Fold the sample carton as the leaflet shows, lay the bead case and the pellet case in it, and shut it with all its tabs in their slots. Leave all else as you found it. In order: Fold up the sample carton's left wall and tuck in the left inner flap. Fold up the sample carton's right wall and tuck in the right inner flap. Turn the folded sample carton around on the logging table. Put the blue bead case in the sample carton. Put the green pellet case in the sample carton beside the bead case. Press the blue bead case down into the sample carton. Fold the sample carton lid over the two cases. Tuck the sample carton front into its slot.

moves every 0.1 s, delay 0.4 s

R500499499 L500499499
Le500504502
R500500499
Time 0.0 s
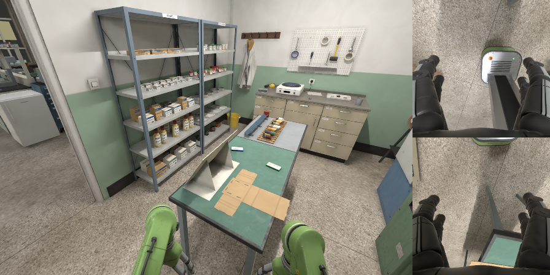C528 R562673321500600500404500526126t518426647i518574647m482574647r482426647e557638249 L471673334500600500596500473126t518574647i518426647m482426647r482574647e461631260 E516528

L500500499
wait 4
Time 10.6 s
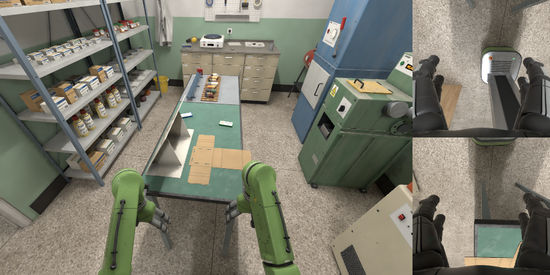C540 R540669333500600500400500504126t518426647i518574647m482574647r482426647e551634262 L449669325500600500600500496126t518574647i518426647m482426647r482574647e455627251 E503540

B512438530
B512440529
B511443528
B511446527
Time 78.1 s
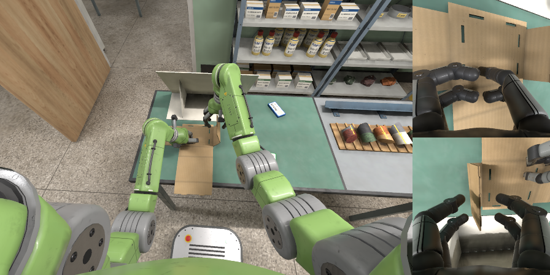C558 R514661371493600501400493501044t518471646i518530646m482530646r482470646e539621300 L483684361537585537592462495000t500500647i518489608m482489608r482511608e456637261 E504558

R501496499500500499500t500503500i500498500m500498500r500502500
Rt500502501i500499501m500498501r500501501 Lt500498500
R500499500t500500502i500502503m500502503r500498503
Rt500503501
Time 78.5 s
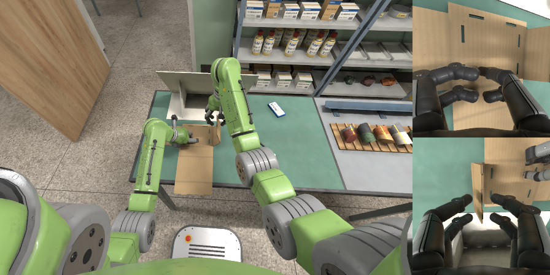C558 R515657371496600500400496501025t518480646i518521646m482520646r482479646e538619301 L483684361537585537592462495000t500500647i518489608m482489608r482511608e456637261 E504558

Rt500504501i500497501m500496501r500503501
Rt500504500i500496500m500496500r500504500
R501501500t500505500i500496500m500496500r500505500
Rt500506500i500495500m500495500r500505500
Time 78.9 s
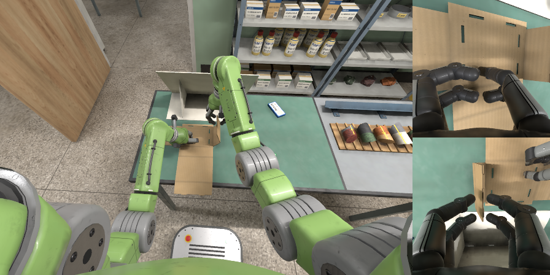C558 R515656371497600500400497501016t518485646i518516646m482515646r482484646e538619301 L483684361537585537592462495000t500500647i518489608m482489608r482511608e456637261 E504558

Rt500505500i500495500m500495500r500505500
Rt500505500i500495500m500495500r500505500 Lt500499500
Ri500495500m500495500r500505500
Rt500504498i500495498m500495498r500504498
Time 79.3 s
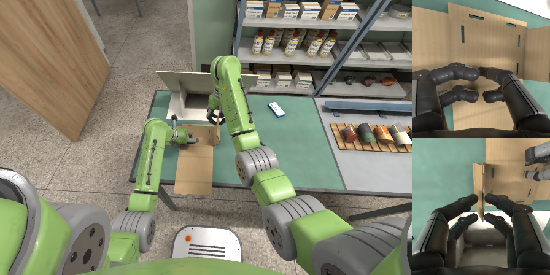C558 R515657371497600500400497501006t518490647i518512646m482511646r482488646e538619301 L483684361537585537592462495000t500500647i518489608m482489608r482511608e456637261 E504558

Rt500511494i500484492m500484492r500515492
Rt500520488i500472483m500472483r500528483
Rt500527483i500463474m500463474r500537474
Ri500463474m500464474
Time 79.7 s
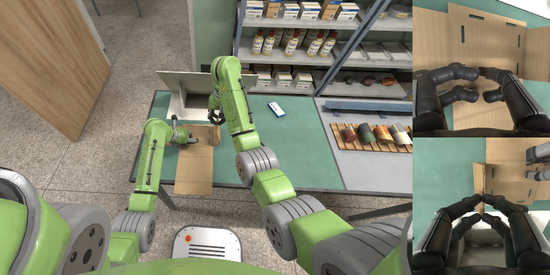C558 R516657371497600500400497501000t518495646i518507646m482505646r482493646e538619301 L483684361537585537592462495000t500500647i518489608m482489608r482511608e456637261 E504558

Lt501499500
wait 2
R498500500
R497501500
R497502500
R499504500
R500504500
R502505500
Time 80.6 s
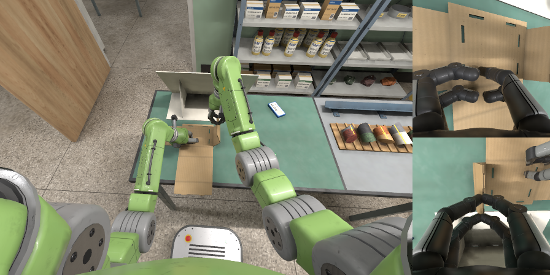C558 R515657371496600500400496502000t518497646i518506646m482504646r482495645e538619301 L483684361537585537592462495000t500500647i518489608m482489608r482511608e456637261 E504558

R504505500
R507506499
R508506499
R508507500t500522487i500468480m500470480r500531481 Lt500499500
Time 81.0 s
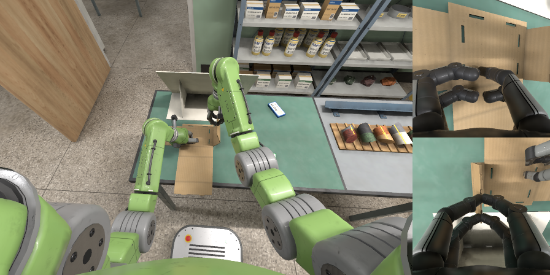C558 R514658371497600500400497501000t518497646i518506646m482504646r482495645e538620300 L483684361537585537592462495000t500500647i518489608m482489608r482511608e456637261 E504558

R508506500t500521487i500469480r500530481
R508506500t500522487i500468479m500469479r500531480
R507507500t500520489i500471483m500472483r500528483
R506509500t500519489i500472483m500473483
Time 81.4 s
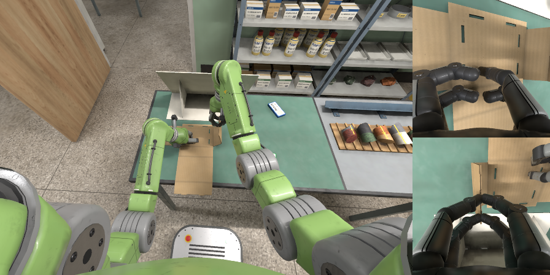C558 R517661371496600500400496501000t518497646i518506646m482504646r482495645e539621300 L483684361537585537592462495000t500500647i518489608m482489608r482511608e456637261 E504558

R505509500t500520488i500471482m500472482
R505508500t500521487i500469481m500471481r500530481
R503506500t500522487i500468480m500470480r500531481
Rt500522486i500467479m500469479r500532479
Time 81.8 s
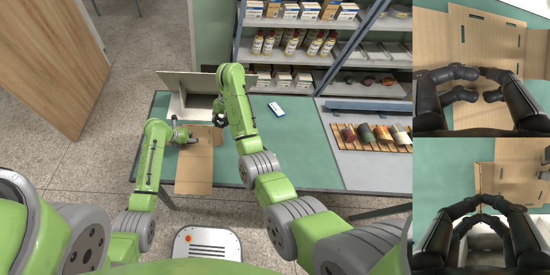C558 R520663371496600500400496501000t518497646i518507646m482504646r482494646e541623299 L483684361537585537592462495000t500500647i518489608m482489608r482511608e456637261 E504558

Rt500523486i500466478m500468478
Rt500524485i500465477m500467477r500534477
Rt500525484i500465476m500466476r500534476
Ri500464475m500465475r500535476
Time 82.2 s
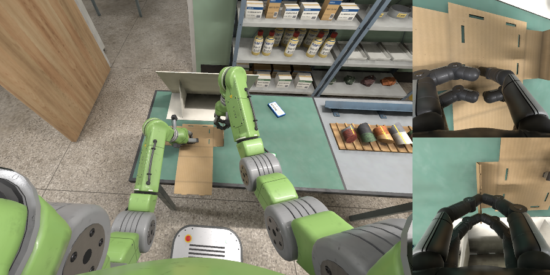C558 R522666371496600500400496501000t518497646i518507646m482504646r482494646e541624299 L483684361537585537592462495000t500500647i518489608m482489608r482511608e456637261 E504558

Rt500526483i500463474m500465474r500536475
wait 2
R499500499
R496501499500500499500 Lt500498500
R494502500500500498500
R494503500499500498500
R494503500499500498500
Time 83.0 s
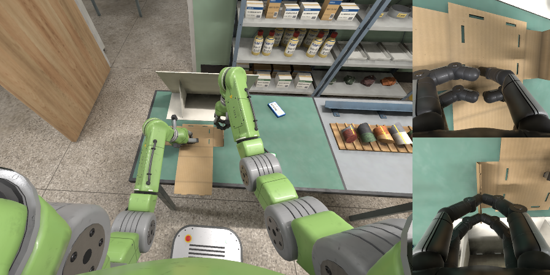C558 R522666371497600500400497501000t518497646i518506646m482504646r482495646e541624298 L483684361537585537592462495000t500500647i518489608m482489608r482511608e456637261 E504558

R494503500500500498500
R495504500500500498500
R496504499500500498500 Lt501499500
R496503499500500498500
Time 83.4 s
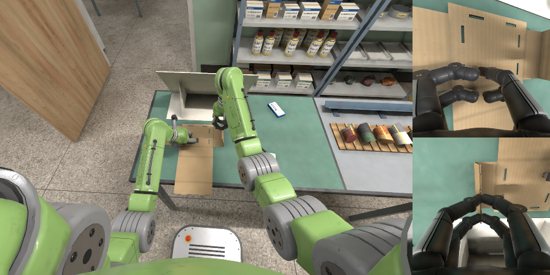C558 R520667371499600500400499502000t518497646i518506646m482504646r482495645e539623299 L483684361537585537592462495000t500500647i518489608m482489608r482511608e456637261 E504558

R497503500500500498500
R498504500500500497500
R498504500
R498504500500500498500t500523486i500467479m500468479r500532479 Lt500499500
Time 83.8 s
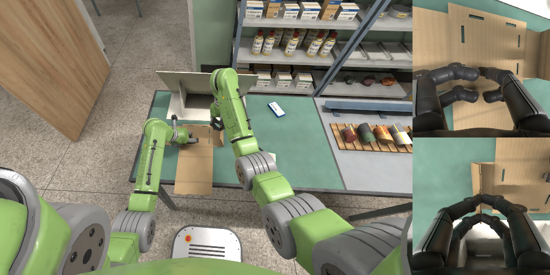C558 R518668371502600500400502502000t518497646i518506646m482504646r482495645e538623299 L483684361537585537592462495000t500500647i518489608m482489608r482511608e456637261 E504558

R499505500499500497500t500519489i500472484m500473484r500527484
R499506500499500497500t500515492i500478488m500479488r500521489
Rt500510495i500484492m500485493r500515493
R502505500t500506498i500490496m500491497r500509497
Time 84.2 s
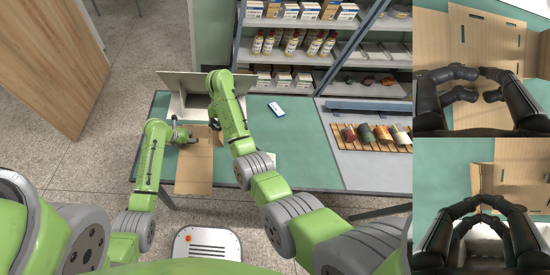C558 R517669371505600500400505502000t518497646i518506646m482504646r482495645e536623299 L483684361537585537592462495000t500500647i518489608m482489608r482511608e456637261 E504558

Rt500505498i500491497m500492497r500508497
hold
Rt500507496i500489495m500491496r500510495
Rt500508496i500488494m500489495r500511495 Lt500498499
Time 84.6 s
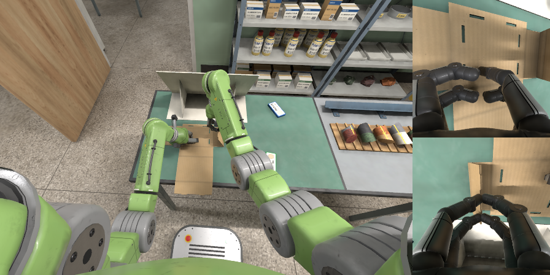C558 R516669371508600500400508501000t518497646i518507646m482505646r482494646e536623300 L483684361537585537592462495000t500500647i518489608m482489608r482511608e456637262 E504558

Rt500509495i500487493m500488494r500512494
Rt500510495i500486493m500486494r500513493
Rt500511495i500484493m500485494r500515493
Ri500483492m500484493r500516493 Lt500497500
Rt500512494i500482491m500483492r500517492
R503505499499500499500t500513493i500481490m500481491r500518491 L500510497
R503506500499500498500t500509495i500486493m500487494r500512494
R503507500499500497500t500506497i500491496m500492497r500508496
R503508500499501496500 Lt500497499
R503509500499501495500
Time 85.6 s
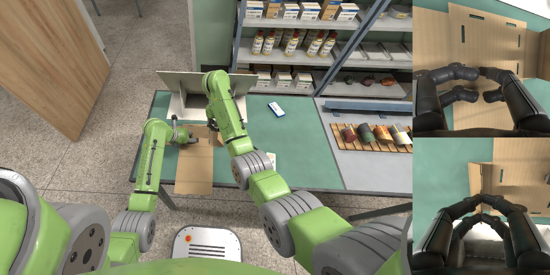C558 R516670371508600500400508501000t518496646i518507647m482505646r482494646e535623300 L483684361537585537592462495000t500500647i518489608m482489608r482511608e456637262 E504558

R503509500499500494500t500507497i500489496m500490497r500509496
R504509500499500494500t500508497i500488495m500489496r500510496
R504509500499501495500t500509496i500487494m500487496r500512495 Lt499497498
R504509500498501495500m500488496r500511495
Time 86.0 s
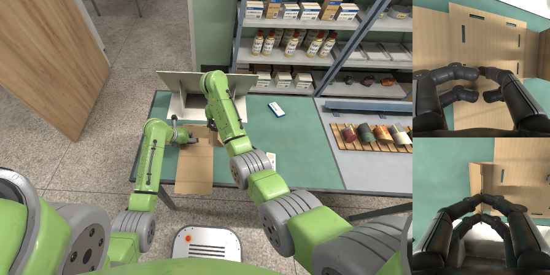C558 R516670371512599500401512501000t518496646i518507647m482506645r482494646e534622300 L483684361537585537592462495000t500500647i518489608m482489608r482511608e457637262 E504558

R505509500498501496500t500506497i500491496m500491498r500508497
R506509500 Lt500495497
Lt500495498
hold
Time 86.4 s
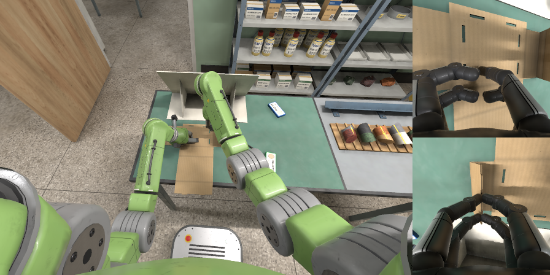C558 R515670372519598501402519501000t518496647i518507647m482506645r482494646e532621301 L483684361537585537592462495000t500501647i518489608m482489608r482511608e457637262 E504558

R504507499499500499500 Lt500495498
L500511497t500495498
R502503500
L499510496
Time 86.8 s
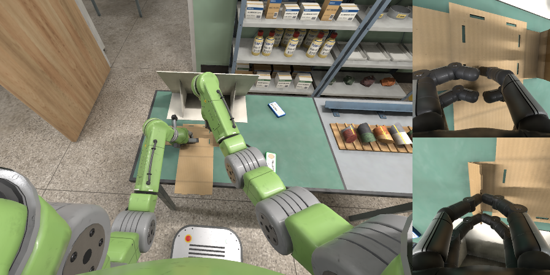C558 R516671371522598500402522501000t518496647i518507647m482505646r482496646e531621301 L483684361537585537592462495000t500501646i518489608m482489608r482511608e457637262 E504558

hold
L500510497
hold
hold
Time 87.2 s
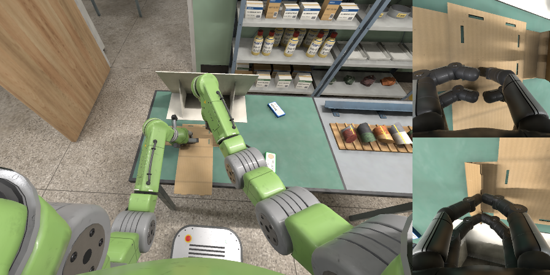C558 R516672371522597500403522501000t518496647i518507647m482504646r482496646e531621301 L483684361537585537592462495000t500500646i518489608m482489608r482511608e456637261 E504558

R500504499499501499500
R497507499499501498500
R496509499500500498500
R496507499
R500496499500500504500
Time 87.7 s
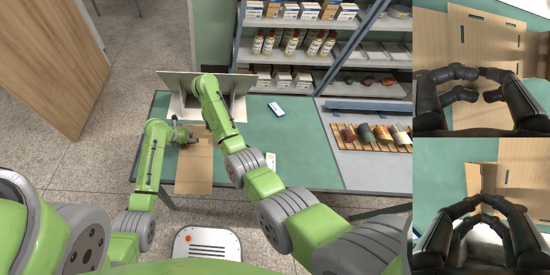C558 R515672371523597500403523502000t518496647i518507647m482504646r482496646e531621301 L483684361537585537592462495000t500500646i518489608m482489608r482511608e456637261 E504558

R504485499500500509500 Lt500495499
R506479500500500512500
R504477500500500511500
R502477500500500510500i500490496
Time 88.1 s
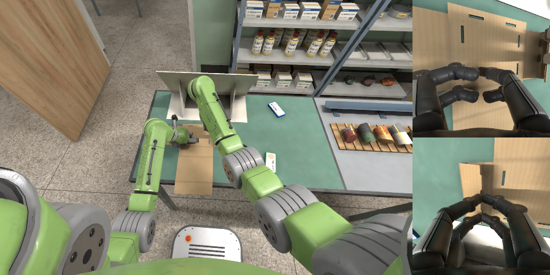C558 R514673371523597500403523501000t518496647i518507647m482504646r482496646e530621300 L483684361537585537592462495000t500500646i518489608m482489608r482511608e456637261 E504558

R502479500500500510500t500507497i500490495m500492496r500508496 Lt501497499
R505486500499500509500t500503498i500493497m500496497r500504498
R509492500499500507500t500500499i500497498m500500499r500500499
R513498500500500506500t500491500i500505500m500509501r500492501 Lt501497500
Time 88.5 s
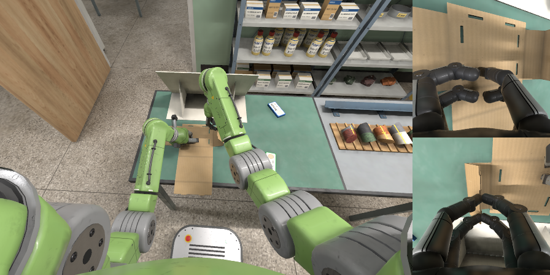C558 R515664371507600501400507501000t518496647i518507647m482504646r482495646e535621300 L483684361537585537592462495000t500498646i518489608m482489608r482511608e456637261 E504558

R514501500500500506500t500497500i500501500m500504501r500497501
R515502500500500506500t500493500i500506500m500508501r500492501
R515502499500500506500t500498500i500503500m500503500r500497500
R514501499500500505500t500492500i500508500m500508500r500492500 L499510497t500498499
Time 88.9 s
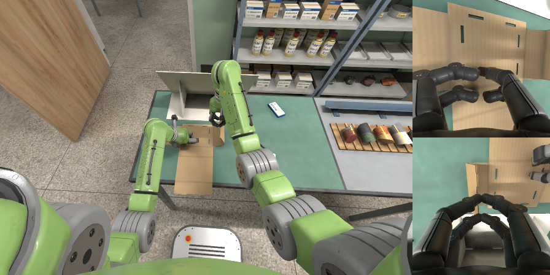C558 R518660370495600500400495501000t518493646i518508646m482506646r482494646e540621300 L483684361537585537592462495000t500499646i518489608m482489608r482511608e456637261 E504558

R514501499500500505500t500498500i500502500m500502500r500498500
R514502500500500506500t500493500i500507500m500507500r500493500
R513502500500500506500t500490500i500510500m500510500r500490500 Lt501498500
R508501500t500485500i500516500m500516500r500484500
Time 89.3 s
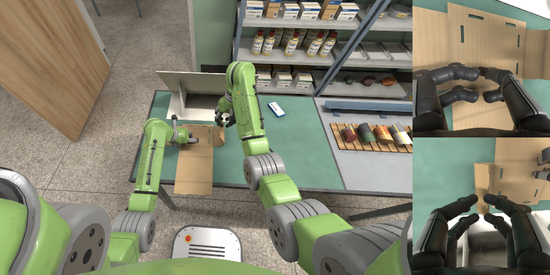C558 R524661370487599500401487501010t518487647i518513646m482513647r482487647e545623299 L483684361537585537592462495000t500499647i518489608m482489608r482511608e456637261 E504558

Rt500483500i500518500m500518500r500482500
Rt500482500i500519500m500519500r500481500 Lt500499500
Rt500487500i500514500m500515500r500485500
Ri500509500r500491500
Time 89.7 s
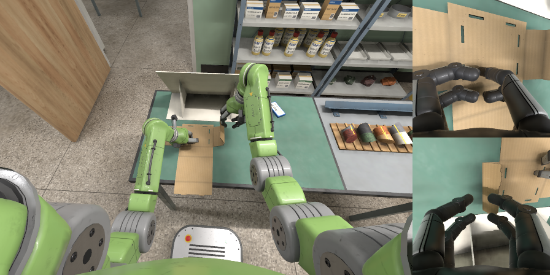C558 R529661370479598500402479501032t518476647i518523646m482523647r482477647e549625298 L483684361537585537592462495000t500499647i518489608m482489608r482511608e456637261 E504558

Rt500497500
hold
hold
R504505500500500501500m500499500
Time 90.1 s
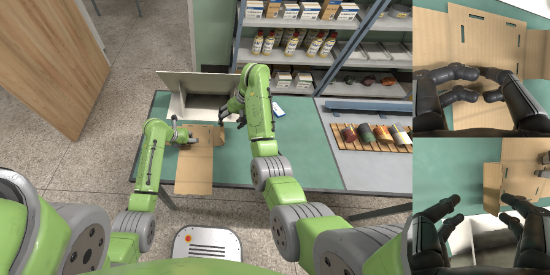C558 R529661370480598500402480501067t518458647i518541647m482542647r482458647e549625298 L483684361537585537592462495000t500500647i518489608m482489608r482511608e456637261 E504558

R508511500500500502500t500502500i500499500m500498500r500501500
R509514499500500502500t500504500i500494500m500495500r500506500
R506514499500500502500t500502500i500498500m500498500r500502500
R500515499500500502500t500504500i500495500m500495500r500505500
R495514500500500503500t500509499i500488498m500487498r500512498
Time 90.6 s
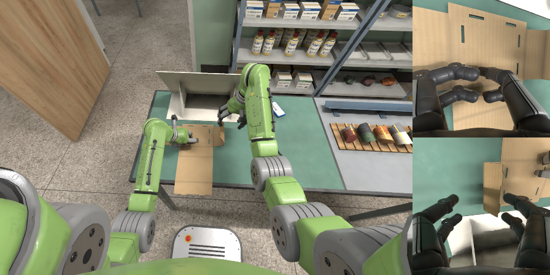C558 R530663370479598500402479501069t518457647i518542647m482543647r482458647e550626297 L483684361537585537592462495000t500500647i518489608m482489608r482511608e456637261 E504558

R492508500501500504500t500501500i500498500m500498500r500502500 Lt500499500
R491502500501500505500t500506499i500492499m500492499r500508499
R490501500500500505500t500498501i500504501m500504501r500496501
R490501500500500504500t500501500i500501500m500501500r500499500
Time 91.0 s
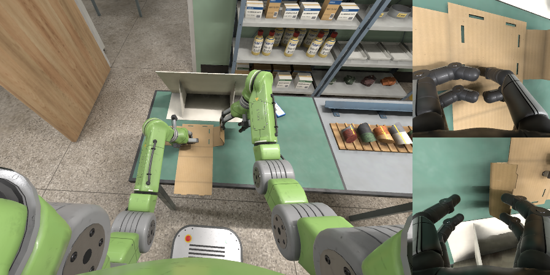C558 R531669370475597500403475501062t518461647i518538647m482539647r482462647e551628296 L483684361537585537592462495000t500499647i518489608m482489608r482511608e456637261 E504558

R490501500500500504500
R490501500500500505500t500502500i500499500m500499500r500501500
R490502500500500505500t500504499i500494499m500494499r500506499
R490503501500500505500t500508499i500488498m500488498r500513498
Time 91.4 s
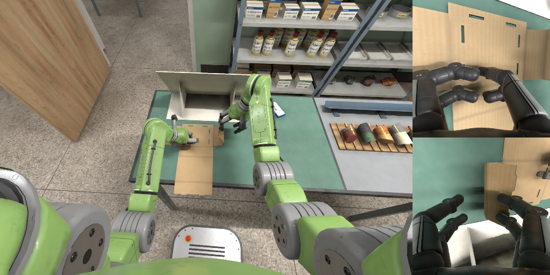C558 R527670370469595500405469501052t518465647i518533646m482533646r482467646e551629296 L483684361537585537592462495000t500500647i518489608m482489608r482511608e456637261 E504558

R489502501500500504500t500515497i500478495m500479495r500522495 Lt501500500
R490503501501500504500t500515497i500479495m500479495r500521495
R490503500501501504500t500498501i500506502m500506502r500494502
R491503500500500503500m500516505 Lt500499500
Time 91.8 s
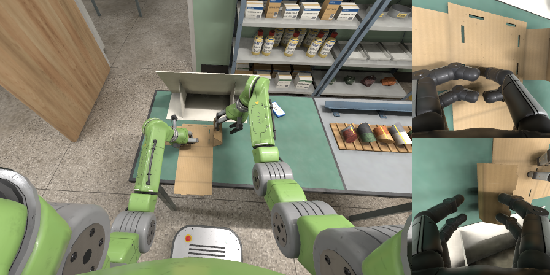C558 R523671370463593500407463501048t518468646i518531646m482531646r482469646e551630295 L483684361537585537592462495000t500500647i518489608m482489608r482511608e456637261 E504558

R494502500500500502500m500521505
Rm500515503
Rm500510501
hold
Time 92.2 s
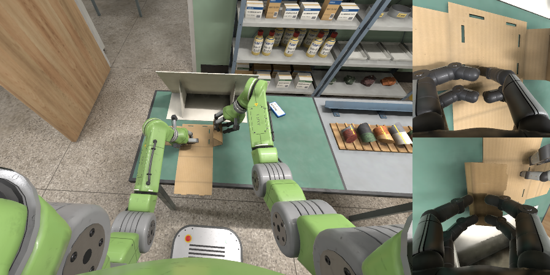C558 R518672371457590501410457502025t518478645i518518644m482517644r482482644e550631295 L483684361537585537592462495000t501500646i518489608m482489608r482511608e456637261 E504558

Rt500501500i500499500m500498499r500501500
R497500500500500497500m500495499 Lt500498500
R494501500500500495500m500494499
R492501500500500494500m500494499
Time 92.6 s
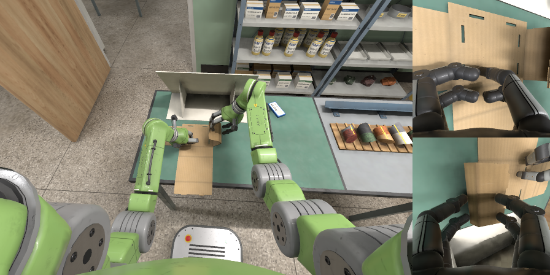C558 R517672371456590501410456501042t518472646i518529646m482536648r482472646e550631295 L483684361537585537592462495000t500500646i518489608m482489608r482511608e456637261 E504558

R492501500500500493500m500499499r500501500
R493502500500500493500t500504499i500494499m500494499r500506499
R494502500500500494500t500507498i500490498m500491498r500511497
R494503500499500494500r500510498
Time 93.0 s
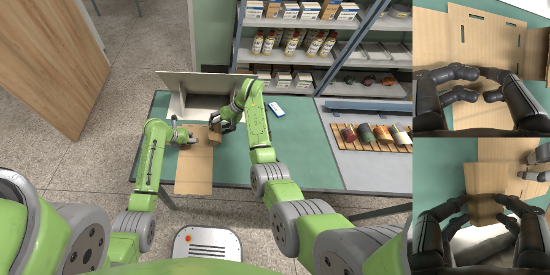C558 R516673371460592501408460502040t518472646i518528646m482532647r482472646e548630295 L483684361537585537592462495000t500500646i518489608m482489608r482511608e456637261 E504558

R492504500499500494500t500507499i500491498m500492498r500511498
R492505500499499494500i500493499m500494499
R492506500500499494500t500501501i500498500m500499501r500504501
R493507499499499494500t500500501m500501501
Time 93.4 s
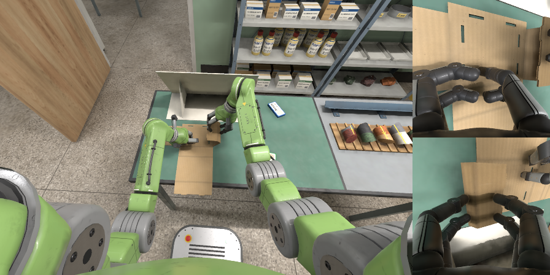C558 R514673371469595501405469502030t518477645i518522645m482525645r482476645e545629296 L483684361537585537593462495000t500499646i518489608m482489608r482511608e456637261 E504558

R493508499499499494500t500498501i500501501m500503501 L499511498
R493509499499500494500t500497501i500502501m500503501r500499502 Lt499500500
R494510499499500494500t500495502i500504502r500496503
R495511499498499494500t500494502i500505501m500503501r500494503
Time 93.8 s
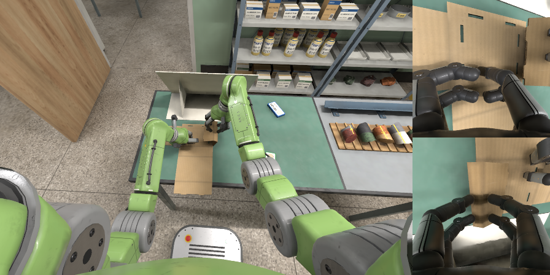C558 R512673372479598501402479502020t518482644i518518645m482519645r482482643e541627298 L482684361537585537593462495000t501499646i518489608m482489608r482511608e456637262 E504558

R495512499498499494500t500496502i500504501m500501501r500495504
R494513499498499494500t500497502m500500501r500495504 Lt499499500
R494513499498499495500t500499501i500499500r500496503
R495515499498499495500t500504499i500494498m500494498r500502501
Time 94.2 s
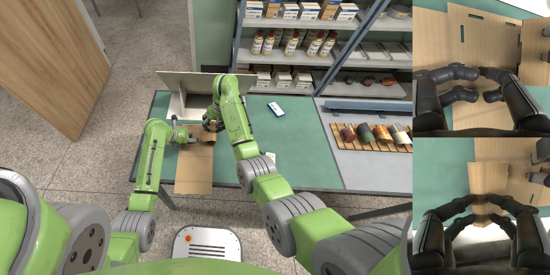C558 R510673372489599502401489502024t518480645i518520646m482522646r482481643e538626299 L483684361537585537593462495000t501499646i518489608m482489608r482511608e456637262 E504558

R495516499498500495500t500507498i500491498m500492498r500506500 Lt498500500
R495516499498500495500m500493498 L499512498
R496516499498499495500
hold
